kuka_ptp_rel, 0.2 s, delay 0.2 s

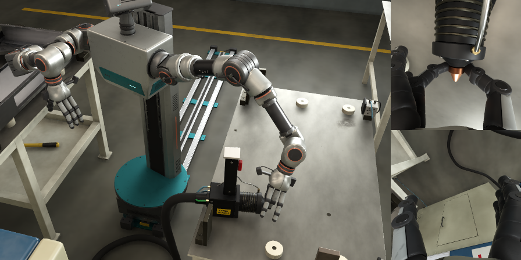R joints 95 0 -65 93 97 -115 5, 508 75 282, 0 0 -100, 0 100 0, 126, tips 0 -75 145, 23 74 147, 0 74 147, -23 74 147. L joints -14 119 -80 76 35 55 99, 257 835 56, 37 -15 -92, -83 -49 -25, 22, tips 0 22 144, 23 -81 144, 0 -17 145, -23 -82 143. Torso joints 602. Base. Camera 1212 1202 1210, -63 -45 -63, -58 81 0

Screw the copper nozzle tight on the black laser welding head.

R: PTP_REL {A1 0.04, A2 -0.02, A3 0.03, A4 0.13, A5 0.06, A6 -0.02, A7 0.16}
L: PTP_REL {A1 15.27, A2 -0.23, A3 -9.03, A4 7.43, A5 16.11, A6 -3.00, A7 -24.58}
L: GRIP(6.6)
L: SET_ring({ring_x 0.0, ring_y 2.9, ring_z 1.1})
